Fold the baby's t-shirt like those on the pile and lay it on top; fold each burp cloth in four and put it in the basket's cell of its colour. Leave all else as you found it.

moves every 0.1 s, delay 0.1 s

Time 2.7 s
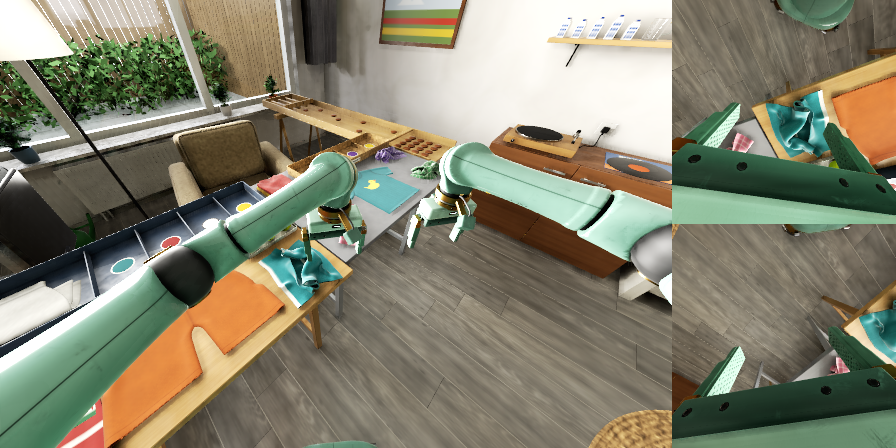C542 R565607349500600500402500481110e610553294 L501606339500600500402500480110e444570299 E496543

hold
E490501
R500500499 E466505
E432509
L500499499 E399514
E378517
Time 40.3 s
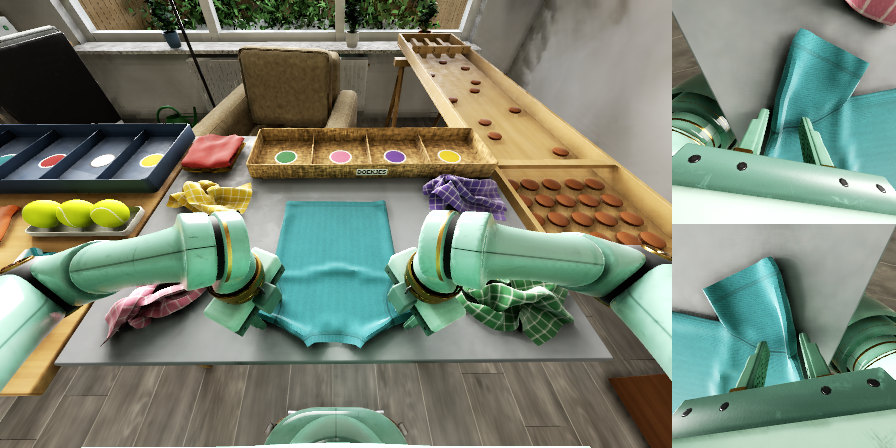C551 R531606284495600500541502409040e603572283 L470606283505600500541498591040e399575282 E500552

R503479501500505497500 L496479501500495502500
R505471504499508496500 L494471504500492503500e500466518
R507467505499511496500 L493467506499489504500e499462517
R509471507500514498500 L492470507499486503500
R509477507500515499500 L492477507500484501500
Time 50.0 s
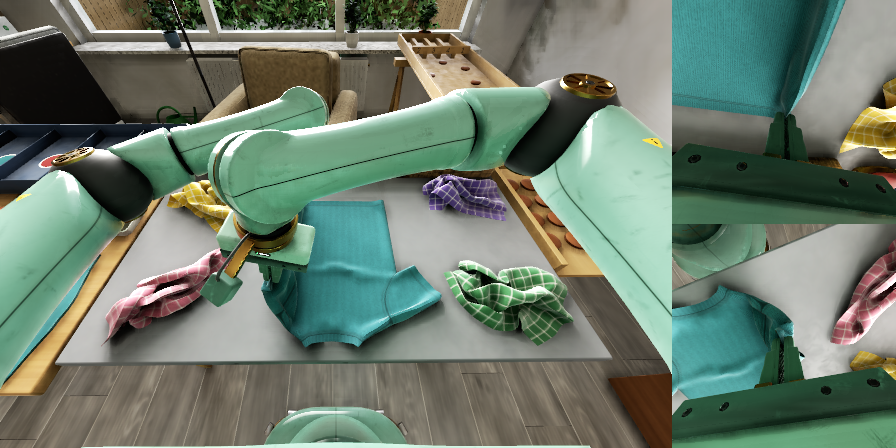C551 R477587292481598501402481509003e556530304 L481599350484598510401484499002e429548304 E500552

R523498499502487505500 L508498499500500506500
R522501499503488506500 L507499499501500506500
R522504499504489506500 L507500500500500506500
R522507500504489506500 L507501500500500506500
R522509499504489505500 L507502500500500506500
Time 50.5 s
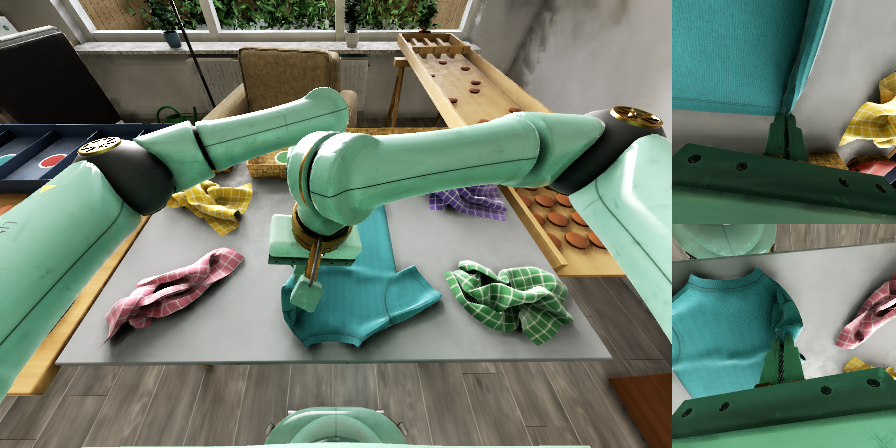C551 R489587292471596501405472487003e573537304 L485598350474596510404474499002e437546305 E500552

R522510499503488505500 L507502499500500506500
R520510499503488506500 L507502499500500506500
R519511500504489506500e531527486 L507502499500500507500
R517512500504490505500 L506502500500500507500
R515513500504491505500 L506502500501500506500
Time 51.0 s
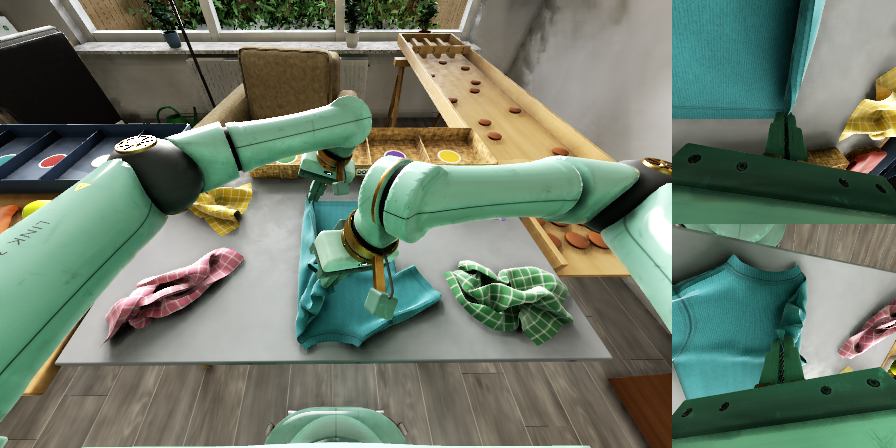C552 R499593292461592500413464466003e590549299 L488600350463592510407463499002e447545305 E500552

R514515500504492505500 L506504499501500505500
R513516499504492504500 L506505499500500505500
R512517499504492504500 L505506500500500506500
R510517499504492504500 L505506500500500505500
R506512499502495503500 L503504499500501503500
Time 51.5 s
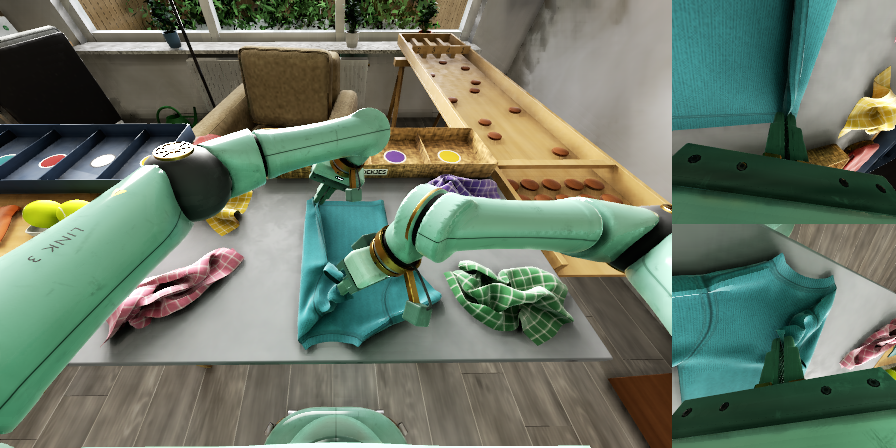C552 R506601292454589500423460451003e602559290 L491603350454588510411454498002e457546303 E500552

R502504500501498501500
R500500500
hold
hold
hold
R499498498500500500515 L500498500500500500514
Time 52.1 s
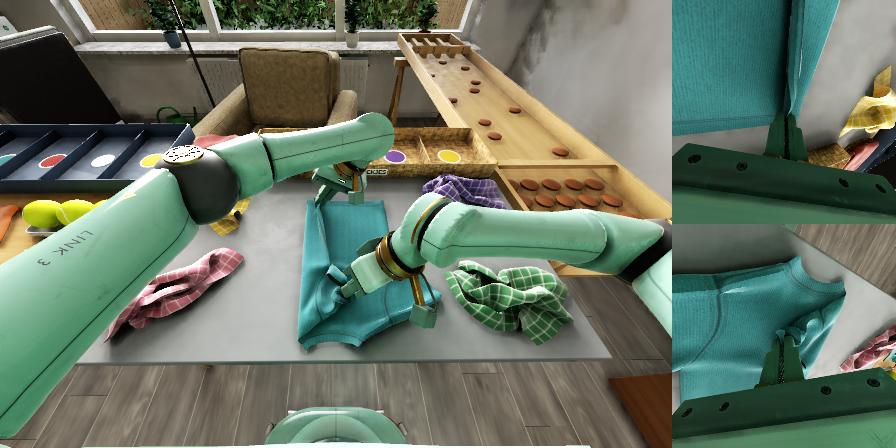C551 R507603292453588500425460448003e604562287 L492603350453588510412453499002e459547303 E500552

R499497497500500500514 L499497499500500501515
R499497497 L499496499
R499497497500500500506 L499496499500500500507
R499497497 L499496500
R500496497 L500496500
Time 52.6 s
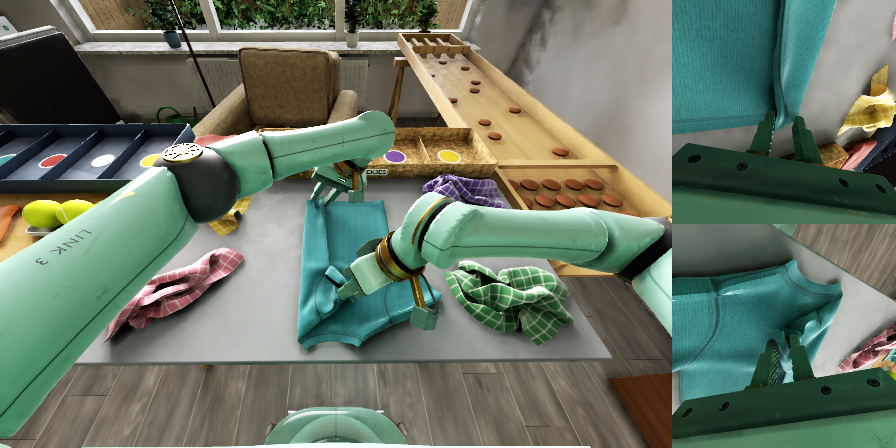C551 R507602291453588500425460448020e604562287 L492602350452587510412452499024e459546303 E500552

R506492499 L505494499
R514486503 L512491499
R522482509500502498500 L517485499500499499500
R527481513499504496500 L517481499500498497503
R528482517498507492505 L512481498500497493500
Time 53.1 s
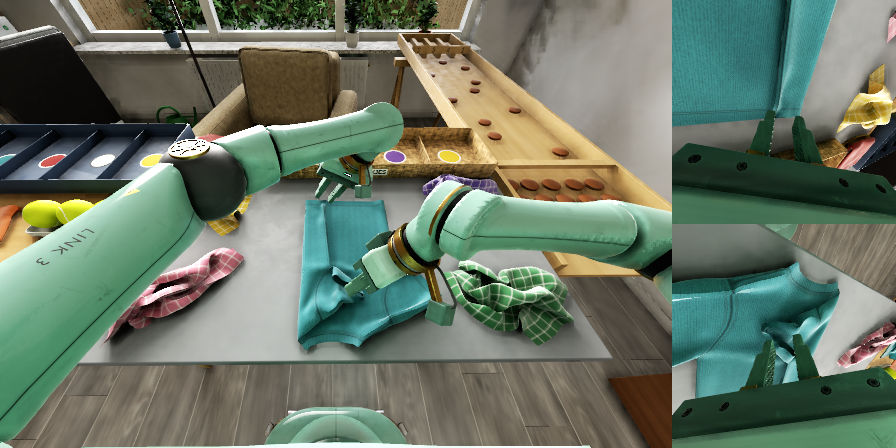C551 R512597292453589500424460449024e609557286 L496598350453588510412453499024e463544302 E500552

R528484520497509489504 L505483497500496489503
R527486522497510488500 L500485495499495488500
R527486524497511487500 L498486493499494487503
R527487528497511487500 L497486491499494487500
R526489531498511487504 L494486490498494487503e466498505
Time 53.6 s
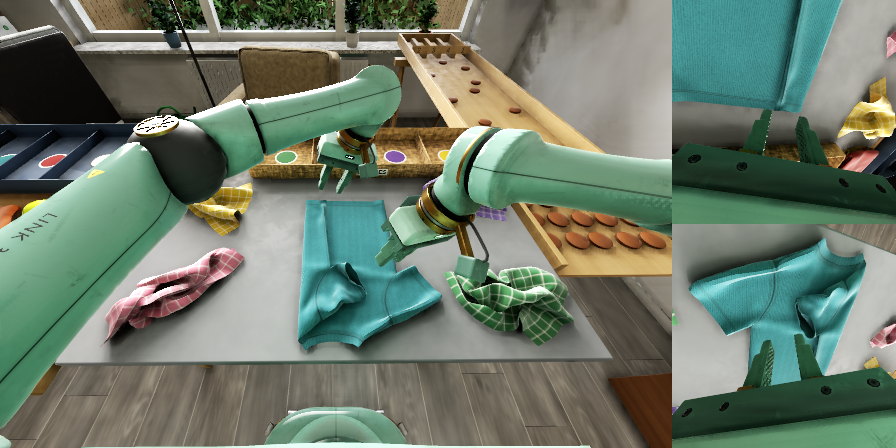C552 R527589302470595502411472463028e613544285 L499590348468595506405469492033e456538304 E500552

R525491533498511487500 L490487489498494487500
R524492534498510488500 L486489487498495487503
R521493535498510489500 L481489485499495488500
R519495534498509489500 L478490485498495489500
R514498527498507491500 L480493488498496491500
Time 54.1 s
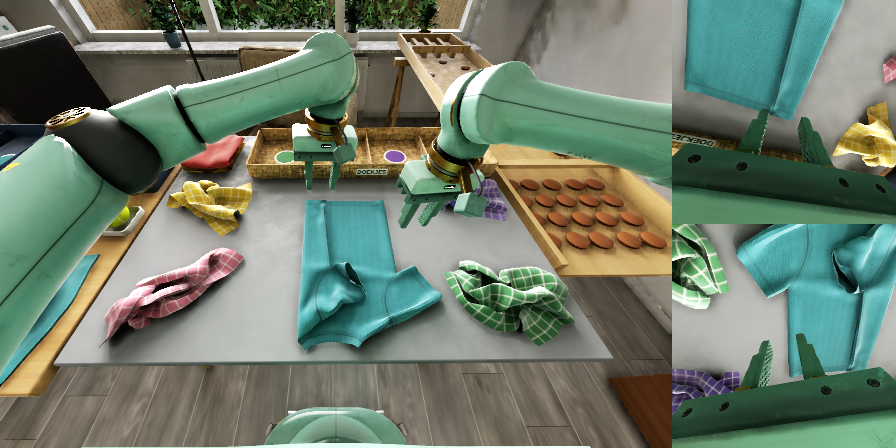C551 R540584319490600501402491482032e610534288 L493583342490600502402491483039e435537305 E500552

R510499520499505494505 L485496492499497494500
R505499510500503496500 L492498495499498497500
R502500503501501498497
hold
hold
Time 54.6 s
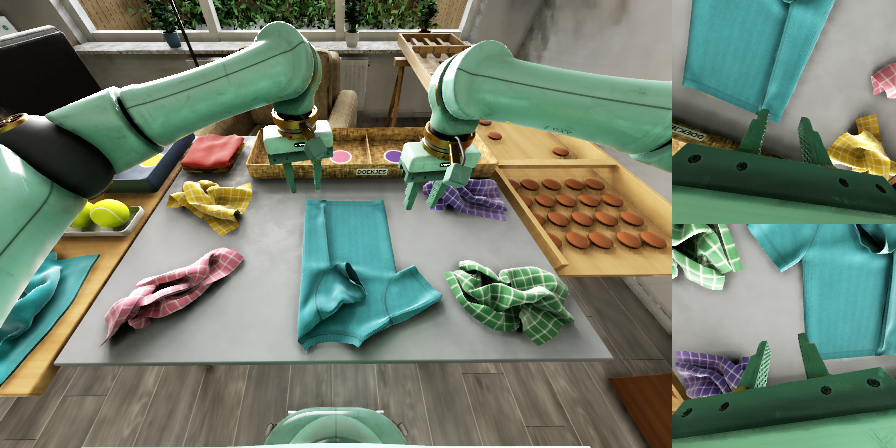C551 R544583328500600499401500490037e605531291 L486581339500600500402500479039e424538304 E500552

hold
hold
R498502503500501500500 L500501491500499500503
R495505507501501500500 L500502481500498500496
R492508512502502500500 L500503472500496500500
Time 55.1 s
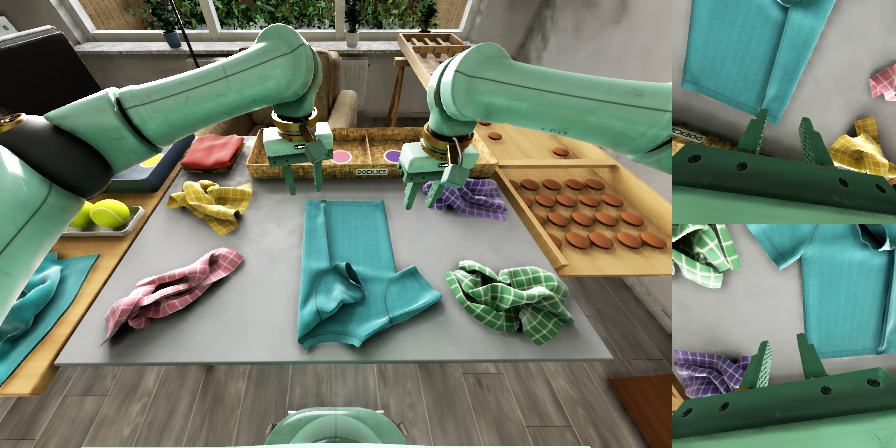C552 R544584329500600500400500491034e605531291 L486581337500600500403500478040e423538304 E500552

R491510514502502500500 L500504466500495500496e487501496
R490511516502502500500 L502507463500494500500
R490512516503502501500e488513507 L503509463500494500496
R490512516503502501500 L504510463499494500500
R490512516503502500500 L504511463499493500496
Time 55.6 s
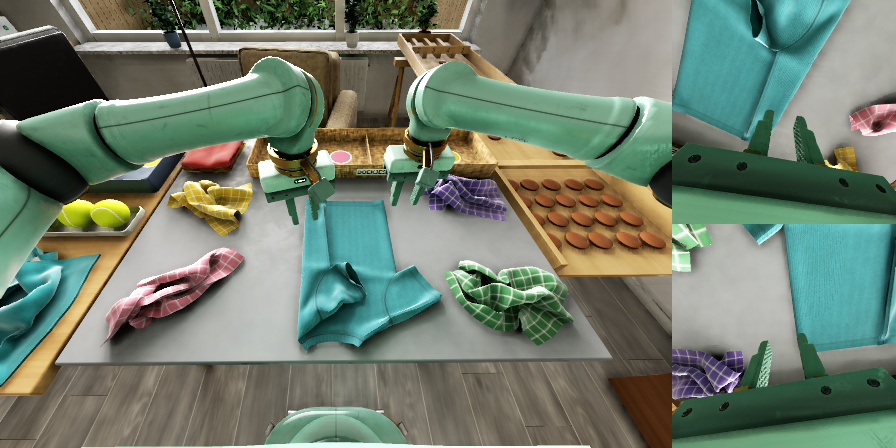C551 R539590337500600503400500494034e599535295 L487585319500600501405500469027e417538302 E500552

R489511517503502500500 L505513464499493500500
R489511516503503500500 L506515465500493500495e502506501
R490511516503503500500 L508517467499492500500e505510502
R491511516503502500500 L510520469499491500496
R492508513503501501500 L514523473500492500500
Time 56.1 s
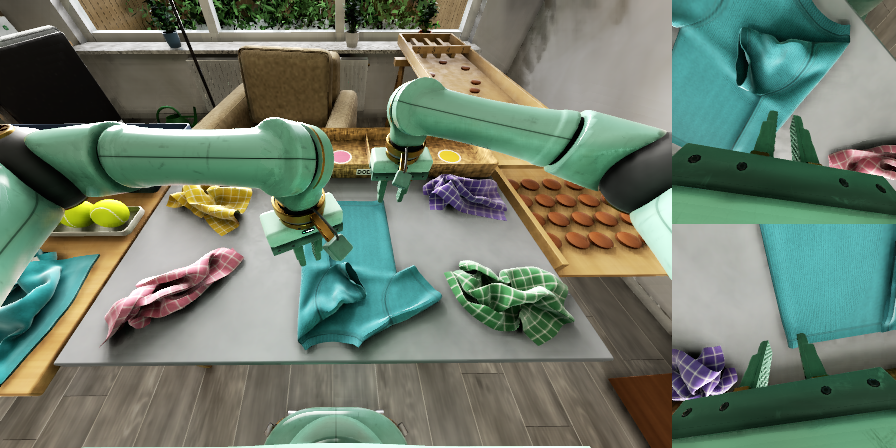C552 R533596346501600507400501499034e592540299 L490593302500600500410500456014e417540302 E500552

R494505508502501501500 L517524478500493500500
R497502504 L523521486500494500500
L529515495500495499500
L532508506500497499500e530510503
L531503515500498500503e528507502
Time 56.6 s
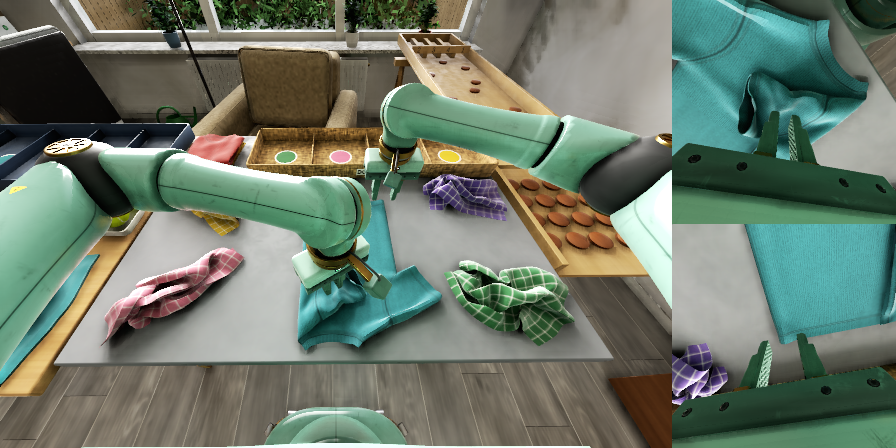C552 R531599349500600509400500500034e588542300 L502603294500600500416500446014e428545304 E500552

L531500518500498500500e529504502
L532498516500498499500
L532489510
L531481504501500499509
R500499499 L533482500
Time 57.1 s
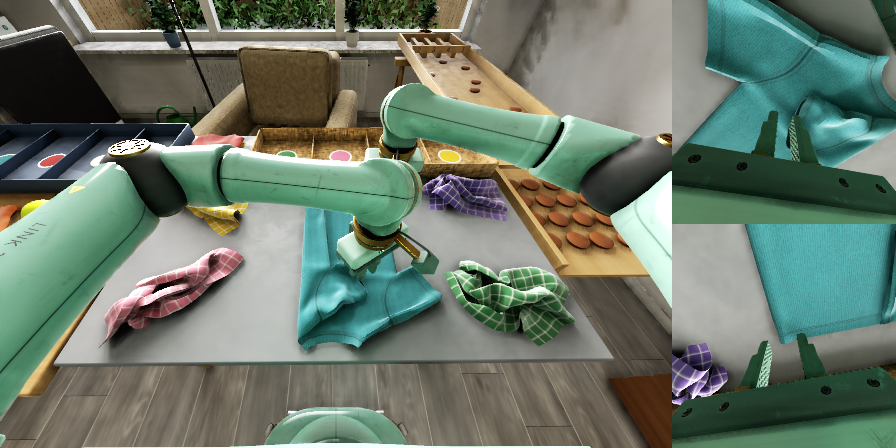C552 R531598349500600509400500500034e588542300 L519601301500600500418500443026e444546305 E500552

L535489498501500500506
L536494494500500500500e536499493
L537496490500500499505
L537498487
L534499487501500500503
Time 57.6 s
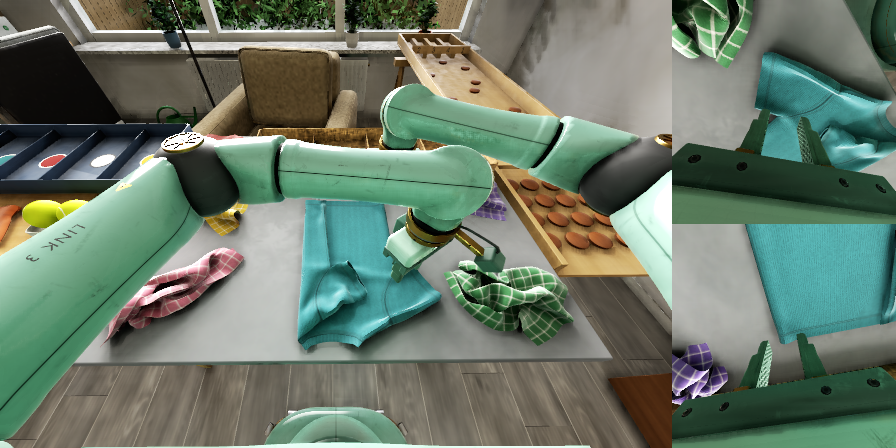C551 R531599350500600509400500500034e588542300 L537597299500600500418500443037e462543302 E500552

L527499489
L519499492
L510500495
L503500498500500499500
hold
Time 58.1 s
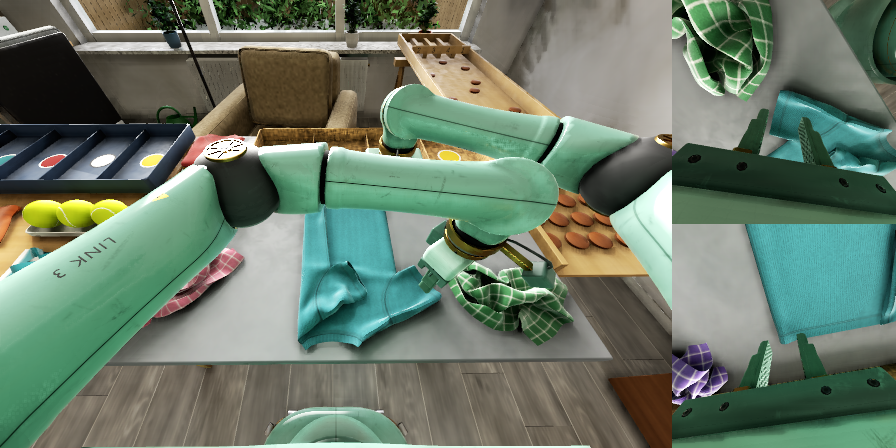C551 R531599349500600509400500500034e588542300 L548597294499600500418499443040e475542297 E500552

L500499500
R500500499 L500500499
R500503500 L500503500
R500507500 L500507500
R500511500 L500512501
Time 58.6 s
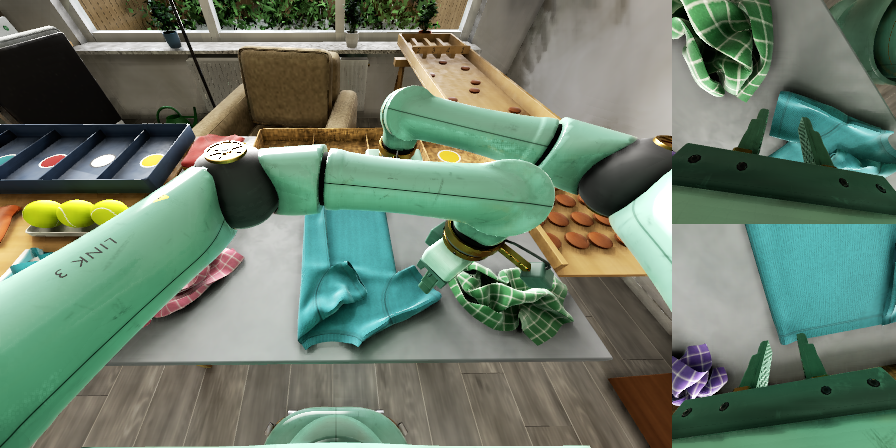C551 R532600350500600509400500500034e588543300 L547598295500600500418500443040e474542298 E500552

R500513500 L500516500
R501515500 L500518500
R501514500 L500516500e500515498
R501512500 L500513501
R500508500500500500494 L500509500500500500493
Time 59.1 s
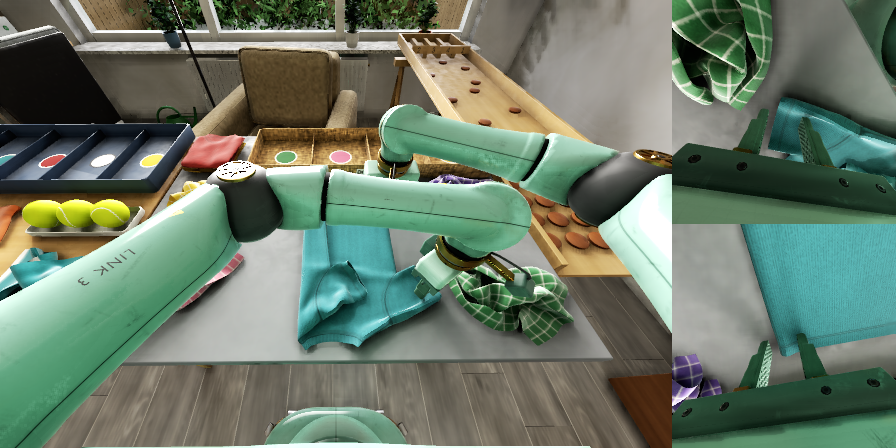C551 R532607350500600509400500500034e588547300 L548606295500600500418500443040e475548297 E500552

R498504500 L499505499
R498502499500500499494 L497502498500500500493
R497502500 L496502498
R498502500500500500492 L496502498500500500490
R497502499 L497502497500500500490
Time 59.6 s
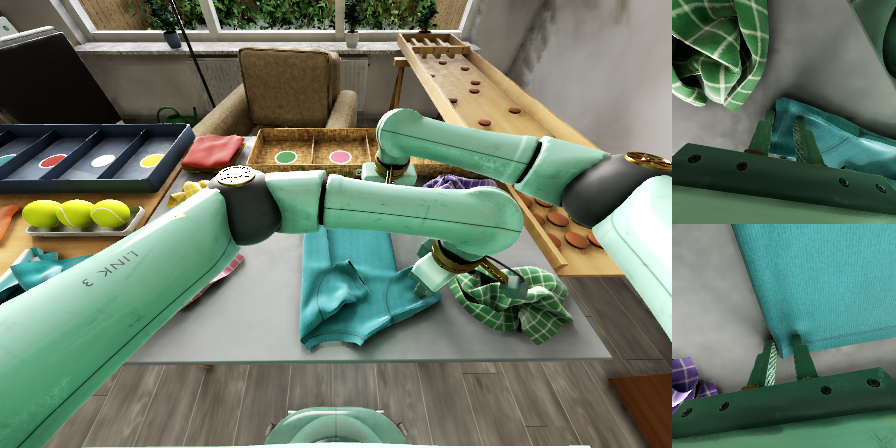C551 R531608350500600509400500500015e586548300 L547608295500600500418500443017e474550297 E500552

R497502499500500500496 L497502498500500500496
R496502499 L496502498
R497502500500500499497 L496502498500500500495
R497502500 L496502498
R497502500500500500495 L496502498
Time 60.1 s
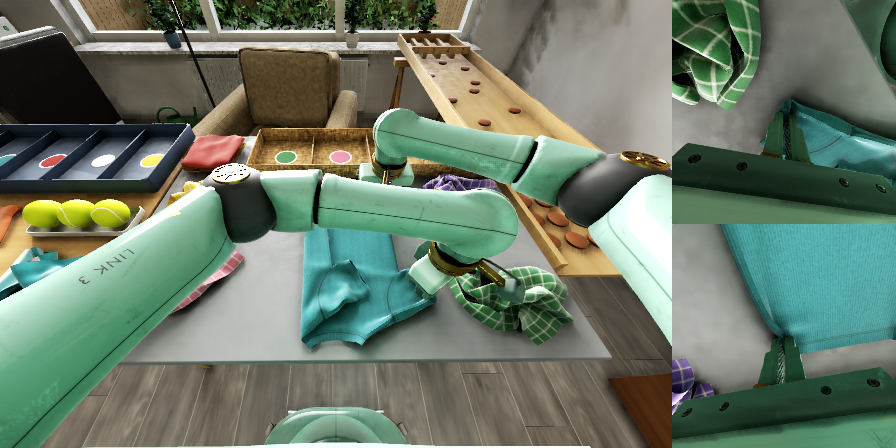C551 R529608350500600509400500500005e585548301 L545608294500600500418500443005e472550298 E500552

R496502499 L496502497
L496502497
R498502499
hold
R499502500 L499502499500500500500
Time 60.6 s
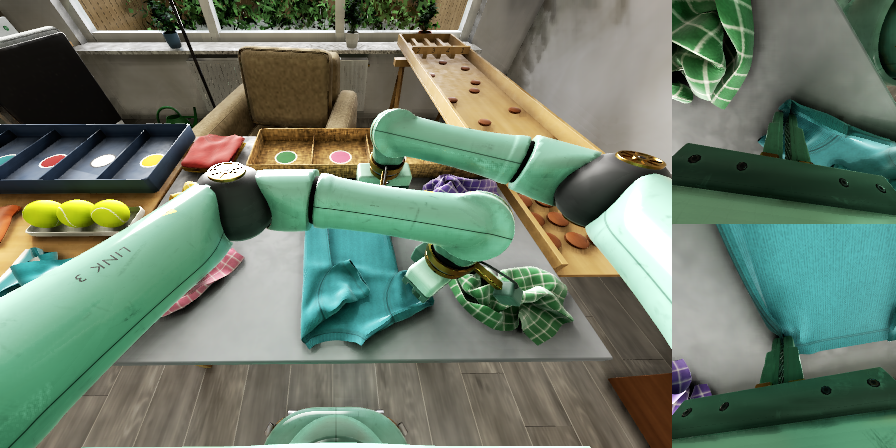C551 R528608350500600510400500500002e584548301 L544608293500600500418500443005e471550298 E500552

hold
hold
hold
R499498500500500498500 L497493500500504499500
R498493500500500497500 L495484500500507497500
R497489500500500496500 L492479501501508496495
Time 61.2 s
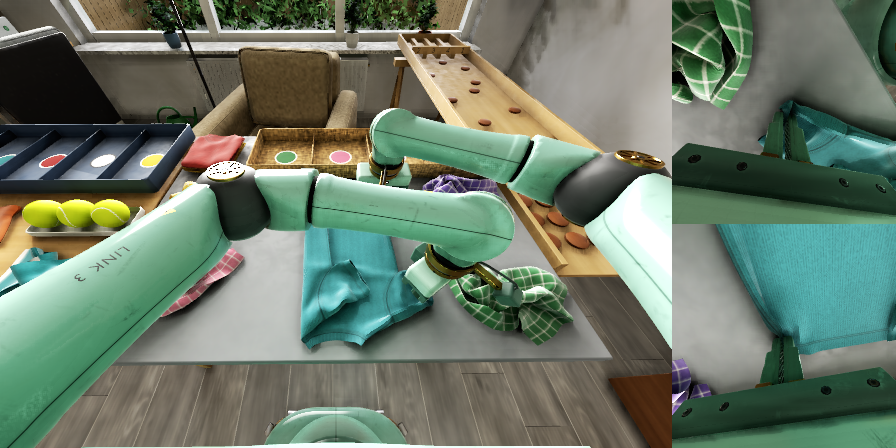C551 R528608350501600509400501500002e584548301 L543607293500600500417500445005e470549299 E500552

R496488499500500496500 L491479499501509496500
R496489499500500496500 L490481499500509497500
R496490499500500496500 L489482500500509497500
R495491499500500496500 L487483500501511496500
R494491500500500496500 L484482499502513495500e478501506
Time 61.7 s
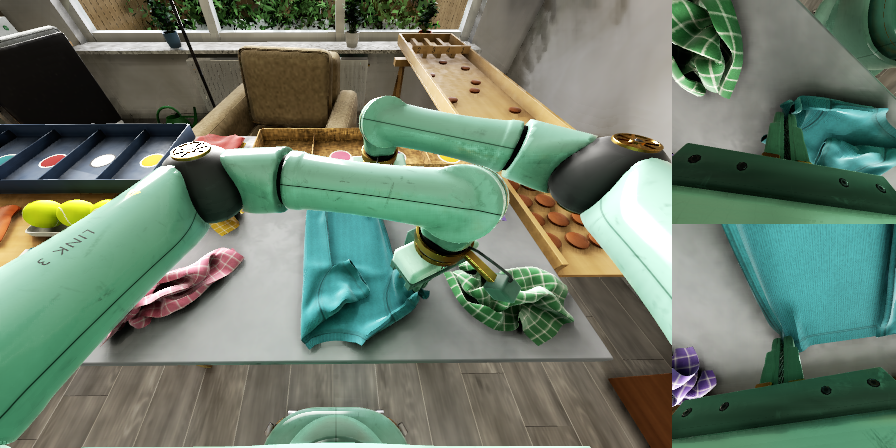C552 R526603350507599509400508500002e580543303 L539597293507600501409507459003e462545302 E500552

R493491499500500496500 L481482499502513496500
R492492499500500495500 L479483499502513496500
R491492500500500495500 L478484500502514496500
R491493500501500496500 L476487499502514496500
R491495499501500496500 L476490499501514496500
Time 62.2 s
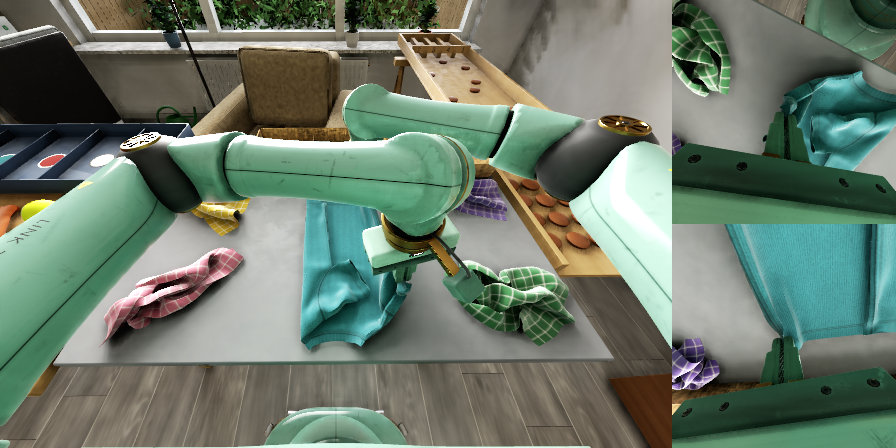C551 R522598350515598509401515500002e573539304 L529587292516599502403516481003e449544305 E500552

R491497499500500496500 L477493499502513495500e472512498
R491498499500500495500 L477498499502513495500
R491499500500500494500 L478502499503512495500
R491501500500500493500 L478504499504512495500
R492501500500500493500 L478505499504511494500
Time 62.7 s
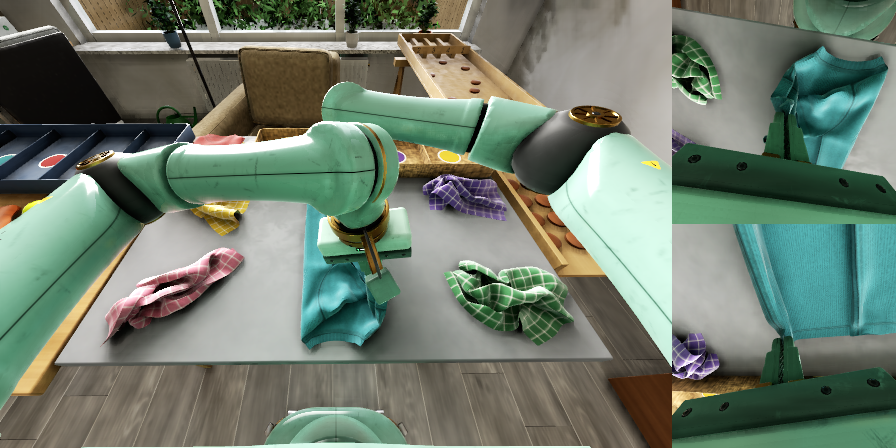C551 R518597350523597510403523500002e564537305 L516585292525597501403525505003e433550304 E500552

R491501499500500494500 L478507499503511494500
R492502499500499494500 L480508499503512494500e471527486
R492503500501499494500 L481509499504512494500
R492503500501500493500 L482509499504511494500
R492503499500500494500 L484510499504510495500
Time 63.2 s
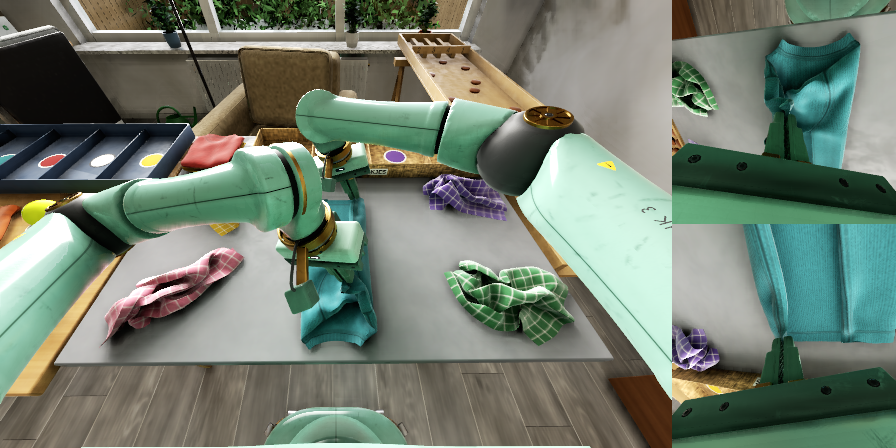C552 R513598350534594510406534499002e554537304 L505588292536593501410535527003e417562298 E500552

R492504499500500494500 L485512500504509496500
R493506499500500494500 L487513500504508496500
R493506499500500494500 L488515500504508496500
R493507499501500495500 L489516499504508495500
R494506499501500495500 L491516499504508496500e486522476
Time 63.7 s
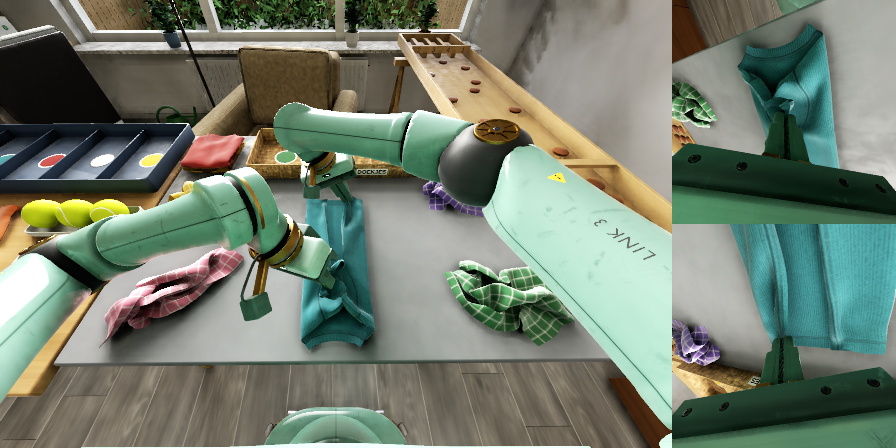C552 R509601350544589509410544500002e542540302 L497595292544590500419540544003e406573288 E500552

R496504499 L495510499503505497500
L498504499
hold
hold
hold
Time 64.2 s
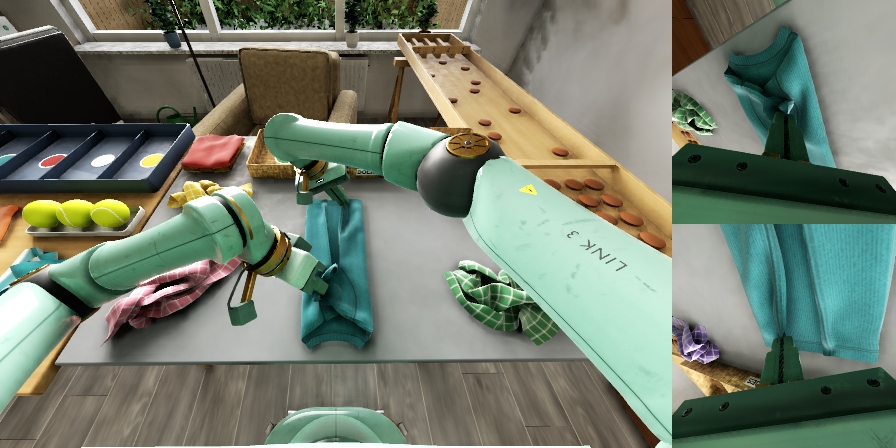C551 R507603350548587510412548500002e537542301 L495600292548588500424541551003e402579281 E500552

hold
R500498499500500500514 L500498500500500500515
R501497499 L499497499500500500514
R501496500 L498497499
R501497500500500500508 L498497499500500500507
R501497499 L498497499
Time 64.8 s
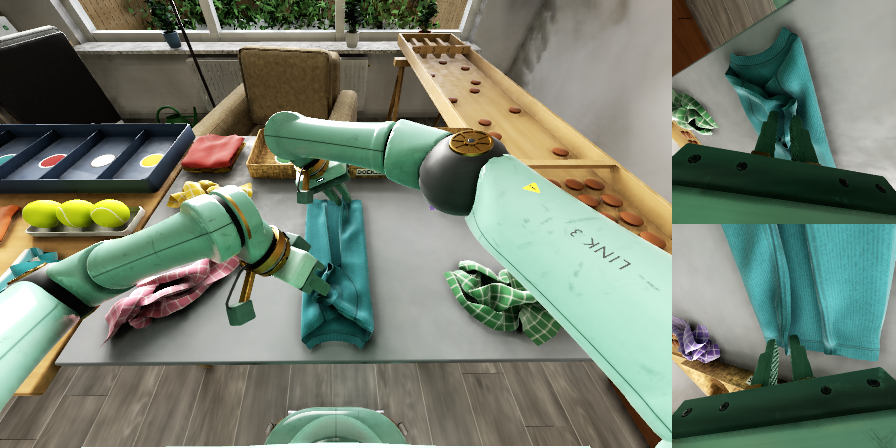C551 R508602350548587510412548500016e537541301 L494599292548588500424541551017e402578281 E500552

R500495499 L497497499
R494490500 L493498501
R488485500500499500500 L487498505
R487481499499496503500 L481498509500502500500
R491480499497493507505 L477497511501503501504
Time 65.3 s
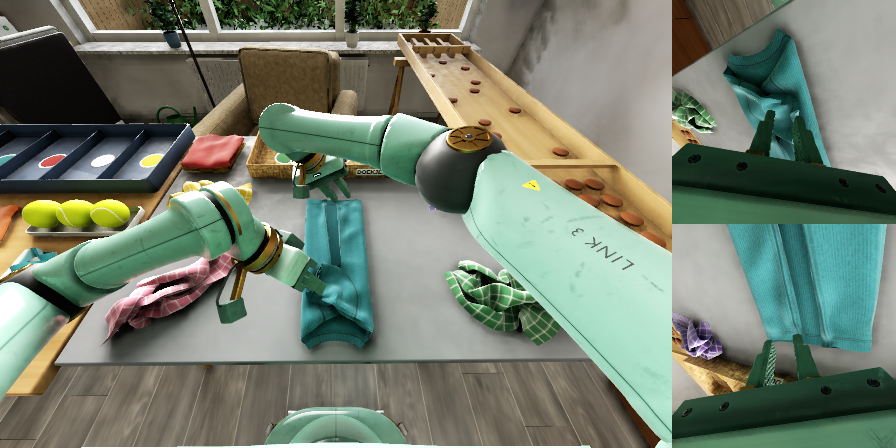C552 R505598350547587510412548500024e535540300 L491598292548588500424541551024e399577280 E500552

R498483500496490510500 L477494513503506503500
R503486500495488511503 L479491513504509505500
R507488500495487512500 L480487514505510505500
R508489499495487513504 L481485515505511505500
R508491499495488512500 L484485515505511505500
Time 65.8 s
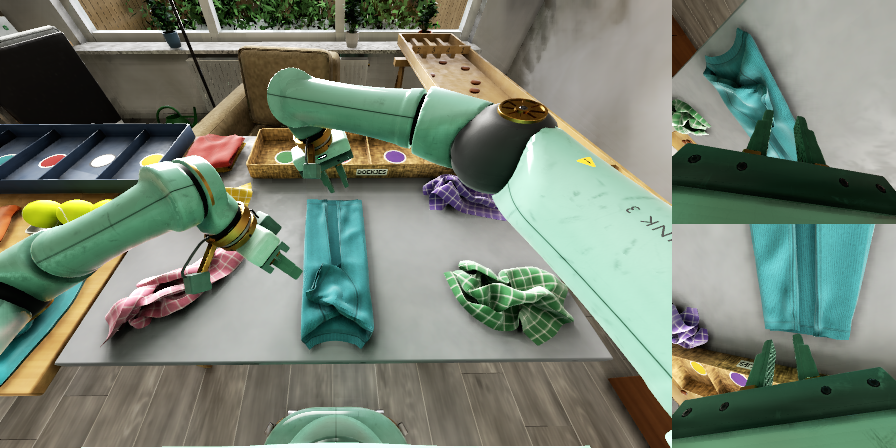C552 R505590350530595511407532480024e547535304 L480594299543590500429534562028e391570278 E500552

R508492499495488512500 L486486515505511506505
R508494499495487512500 L490490517505511505500e504491509
R507495498495487512500 L494493519504511505500e508496510
R505498499496486510500 L498497521504511504500
R504499499498485508503 L500498523505511502500
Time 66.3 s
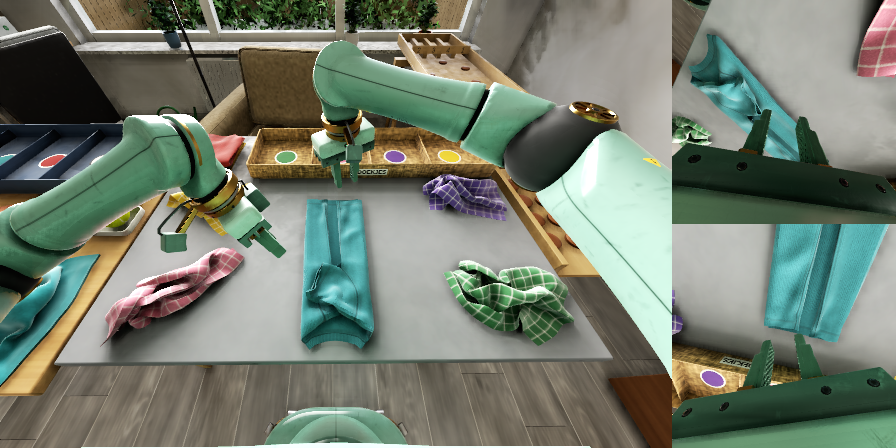C551 R509586350506600507410509457028e564537305 L473588308536593499441523577033e392564283 E500552

R504500499500483505500 L501499525505512501500
R504501500501482503500 L502499528504512501503
R504501501501482503500 L503499529504511501500
R504502500501482503500 L503500530505511501496
R504501500501482503500 L504499530505511501500
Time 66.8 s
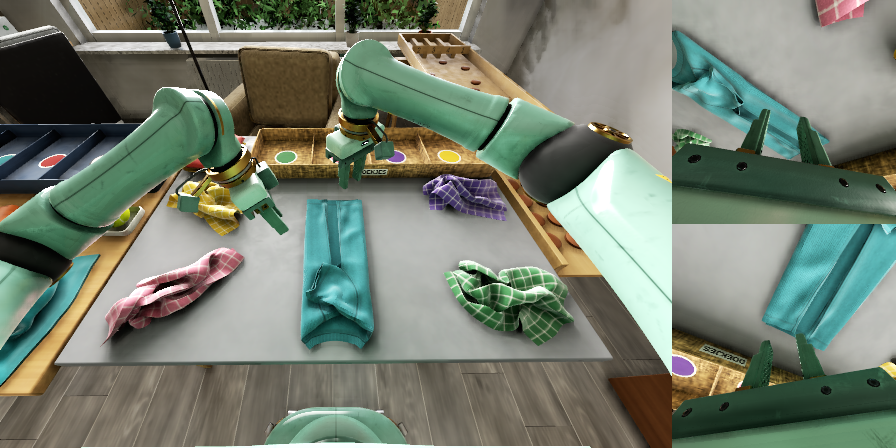C552 R511587350495600506427500431031e571542304 L474588322533594499459516590036e399564288 E500552

R503502500501482503500 L505500529504511501500e521503512
R503503501501482503505 L505500529504511501500e523503512
R503505501501482503503 L506500528505511501500
R503505501501482503500 L507499526505511502500
R502506501501482503500 L508500524505511502503
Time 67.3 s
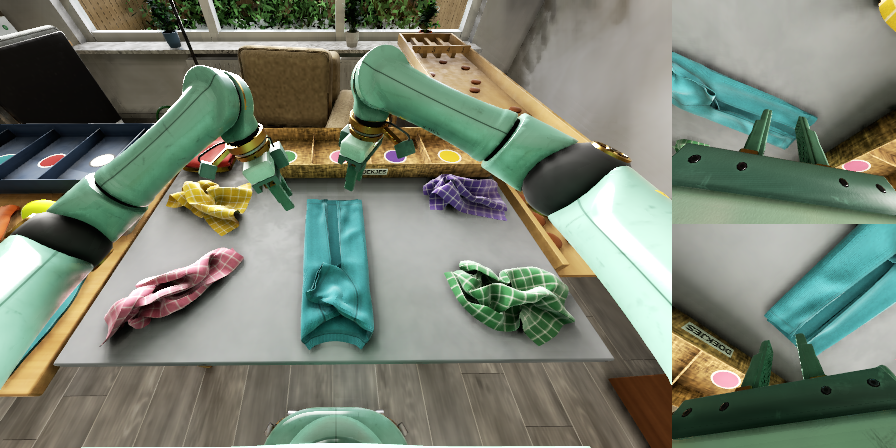C552 R512588351488599505454498411031e574547303 L476588337531595498478509597032e410564294 E500552

R502507501502483503500 L512504523504510503500
R501508501502483503504 L516508520503508504500
R501510501501482503500 L520512517503506505500
R501511501501482502500 L521514514503505504500
R500509501501486502500 L518512509502503503500
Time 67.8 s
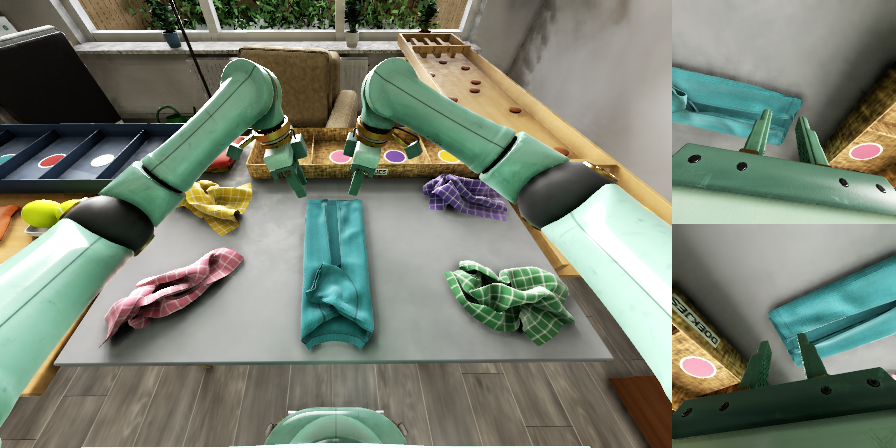C551 R513592352481598502484499401035e575553302 L483591349525597499495503600032e424563299 E500552

R500506500501490502500 L513508505502502502500
R500503500 L507504502
hold
L500499499500500500500
L500499499
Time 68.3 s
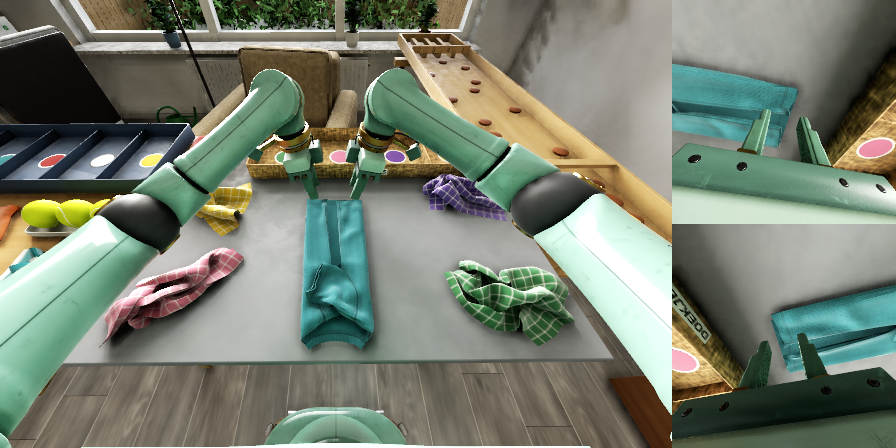C552 R513596353478598500500500400035e575556301 L488595352522598500499501600035e432563300 E500552

hold
hold
R499503499500500500504 L500503500500500500504
R499506499 L500506500
R500511499 L500510500
R500512500 L500512499
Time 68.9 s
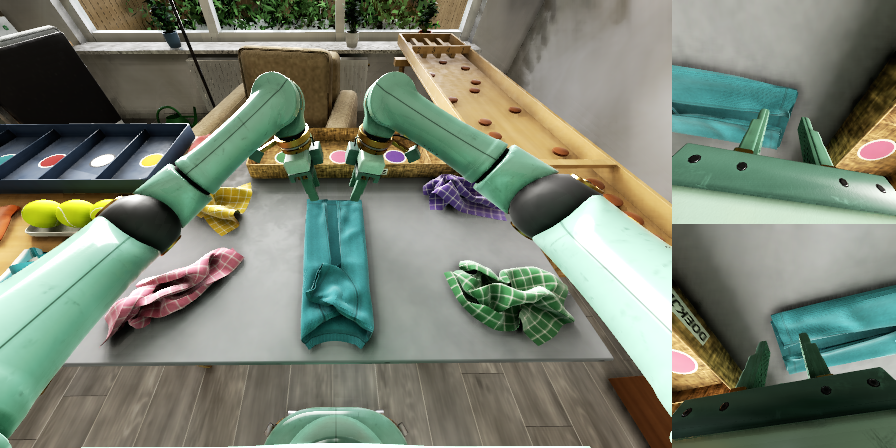C551 R513597353478598500500500400039e575556301 L488597352522598499499501600039e432564300 E500552

R500514500 L500514499
R499514500 L500515499
R500514500 L501515500
R500513500 L500514500
R500511499 L500511500
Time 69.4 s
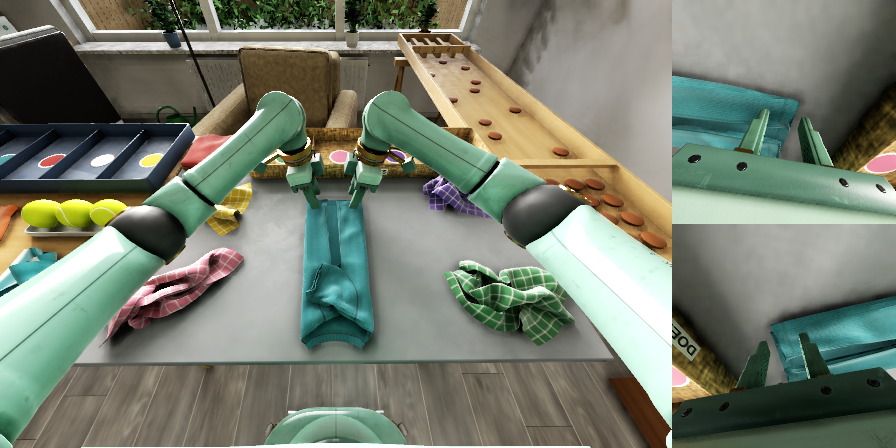C552 R513604353478598499500499400039e574560300 L489604352522598499499501600039e432568299 E500552

R500507499500500500494 L500507499501500500494e503507497
R500503498 L500504498
R500503497500500499490 L500504497500500500487
R500503496500500499490 L500504497
R501503497500500500495 L500504496500500500490
